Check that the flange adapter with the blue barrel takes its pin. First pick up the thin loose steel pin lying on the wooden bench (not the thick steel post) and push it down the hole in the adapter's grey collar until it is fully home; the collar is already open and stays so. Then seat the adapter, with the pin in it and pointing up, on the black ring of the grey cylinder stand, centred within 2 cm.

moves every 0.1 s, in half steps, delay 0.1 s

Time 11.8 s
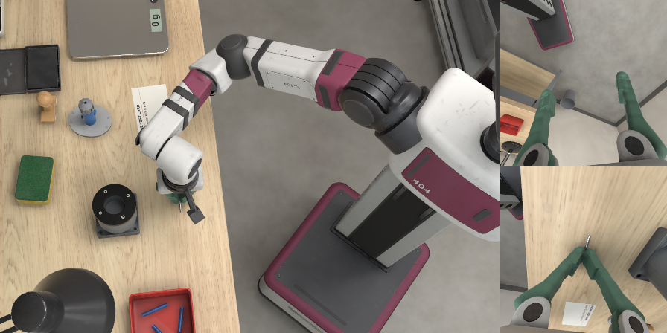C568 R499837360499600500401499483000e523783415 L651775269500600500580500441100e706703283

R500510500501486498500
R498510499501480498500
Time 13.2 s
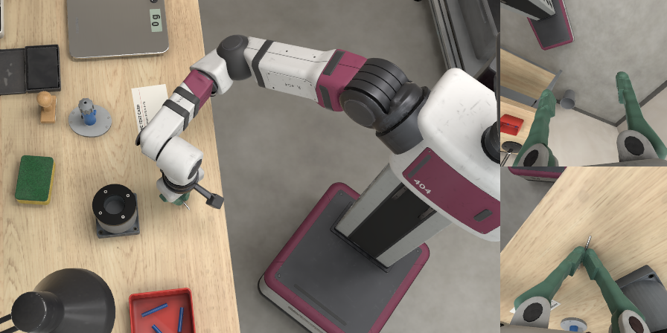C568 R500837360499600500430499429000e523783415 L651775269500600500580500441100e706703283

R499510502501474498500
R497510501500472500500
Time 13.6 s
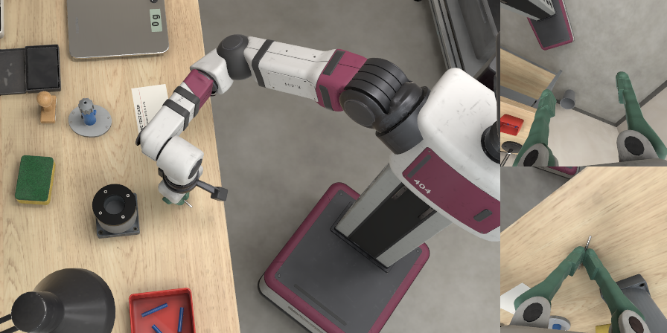C568 R500837360499600500446499416000e523783415 L651775269500600500580500441100e706703283

R497510501501472498500
R497510501500472500500
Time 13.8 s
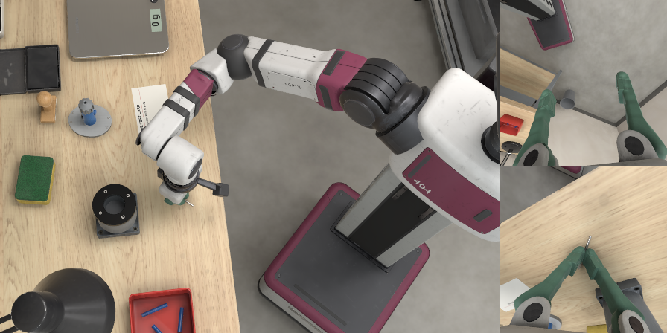C568 R500837360500600500454500411000e523783415 L651775269500600500580500441100e706703283

R497510501500474500500
R497510501500474500500
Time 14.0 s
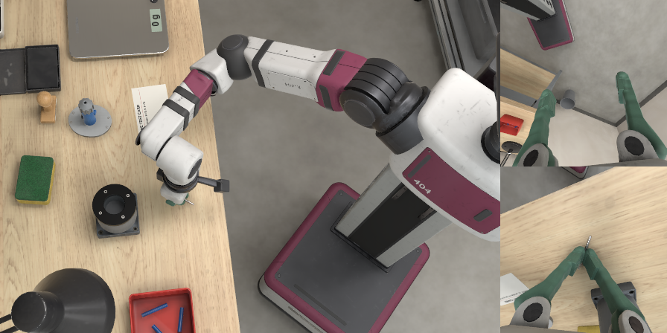C568 R500837360500600500464500407000e523783415 L651775269500600500580500441100e706703283

R497510501500472500500
R497510501501472498500
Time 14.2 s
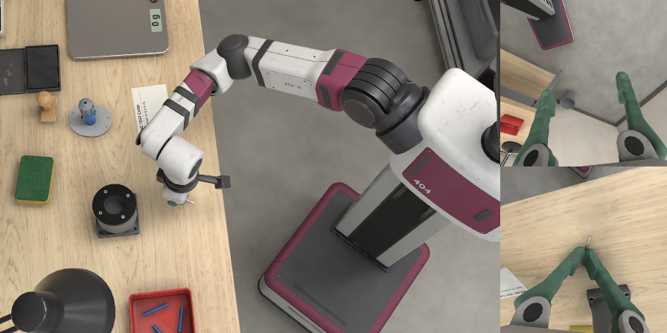C568 R500837360499600500473499404000e523782415 L651775269500600500580500441100e706703283

R497510501501472498500
R497510501500472500500
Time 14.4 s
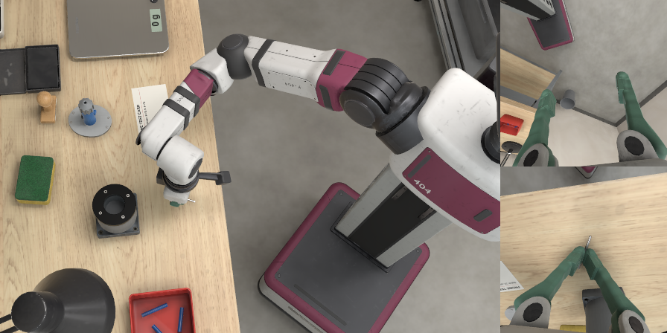C568 R500837360500600500483500401000e523783415 L651775269500600500580500441100e706703283

R499510502500472500500
R499510502500472500500
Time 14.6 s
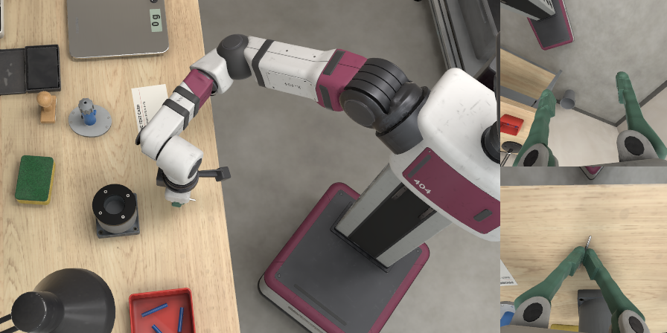C568 R500837360500600500493499400000e523782415 L651775269500600500580500441100e706703283

R497510501501474498500
R497510501501474498500
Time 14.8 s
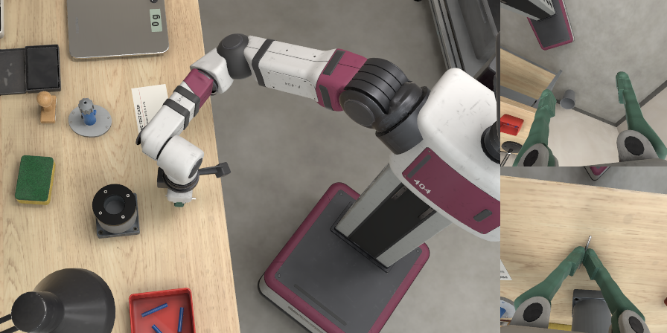C568 R500837360500600499503499400000e523782415 L651775269500600500580500441100e706703283

R504510501500478500500
R513510504
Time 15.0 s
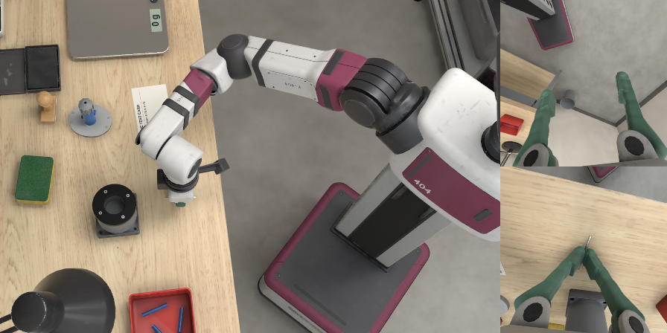C568 R500837360500600500512500401000e524782415 L651775269500600500580500441100e706703283

R524510505
R527510506
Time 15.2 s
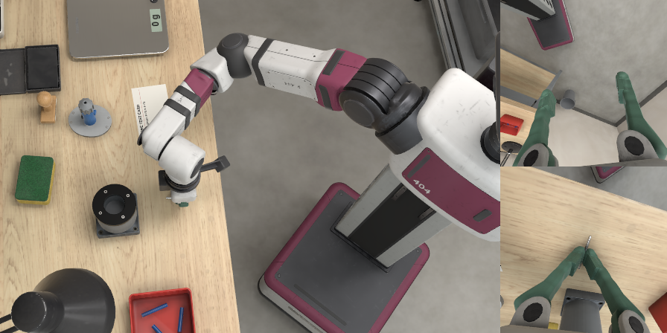C568 R501837360499600499515500401000e524782416 L650775269500600500580500441100e706703283

R527510506
R529512507
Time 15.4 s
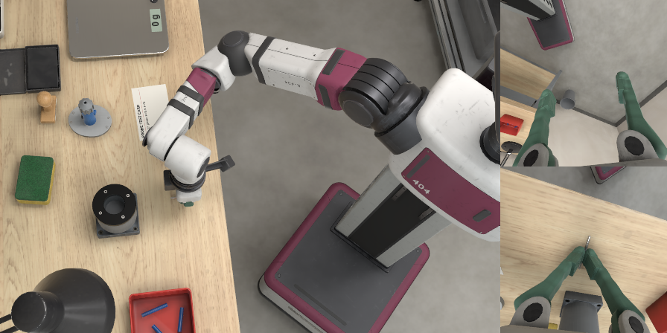C568 R504837361499600499515499401000e525782417 L650775269500600500580500441100e706703283

R527510506
R527510506
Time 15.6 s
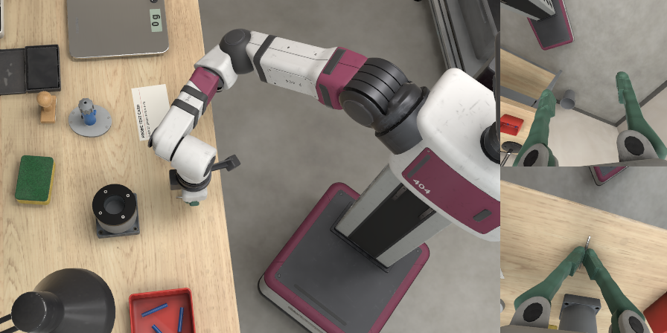C568 R507837361499600499515500401000e525782418 L651775269500600500580500441100e706703283

R527512506
R527512508
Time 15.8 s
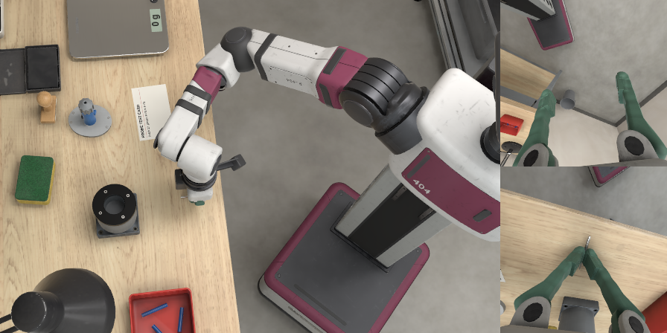C568 R509837362499600499515500401000e526782419 L650775269500600500580500441100e706703283

R527510508
R527510506
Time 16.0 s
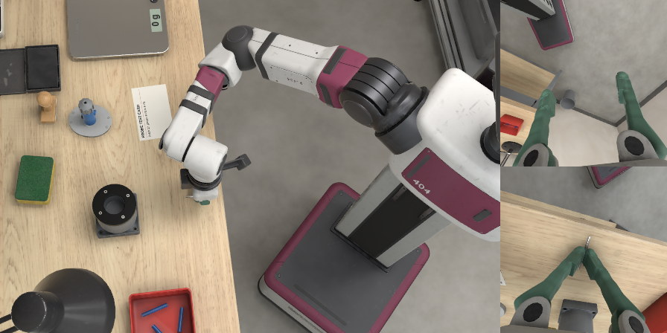C568 R512837362499600499515499401000e527782421 L651775269500600500580500441100e706703283

R527510506
R527510506
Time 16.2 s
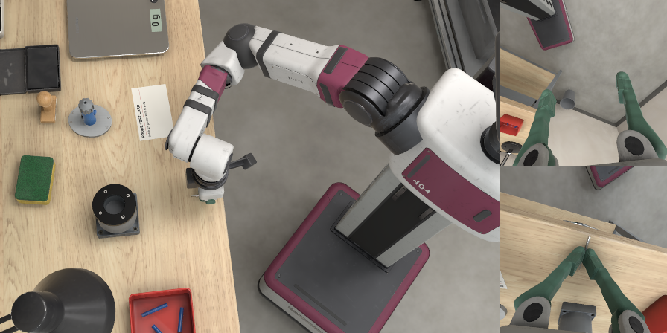C568 R515837362499600499515500401000e527782421 L651775269500600500580500441100e706703283

R527510508
R525512506
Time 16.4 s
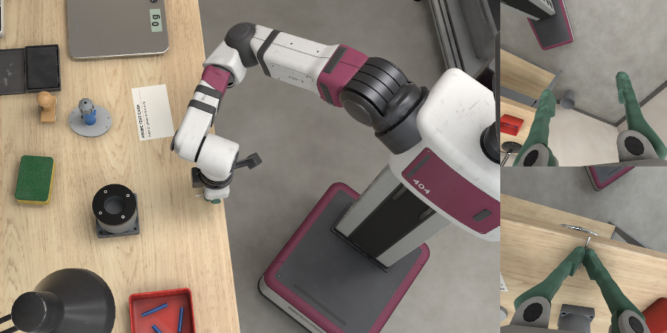C568 R517837363499600499515499401000e528782422 L651775269500600500580500441100e706703283

R520512504
R513510504
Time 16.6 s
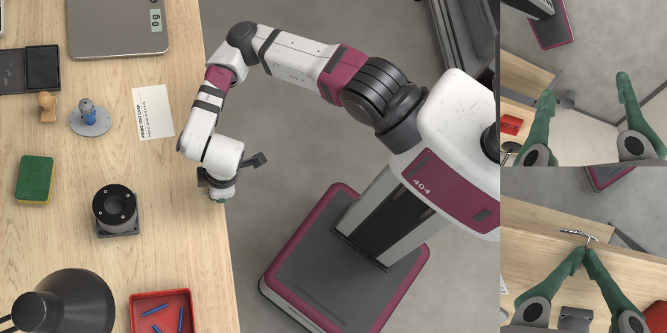C568 R519837363499600499515500401000e529783422 L651775269500600500580500441100e706703283

R507506504
R503500503
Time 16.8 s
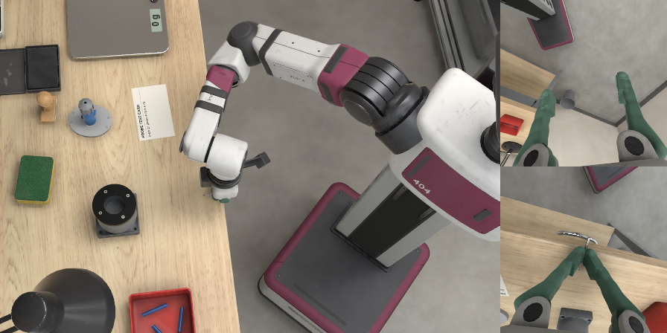C568 R520837363499600499515499401000e529782423 L651775269500600500580500441100e706703283

R501496503503500499514
R501496503500500500507
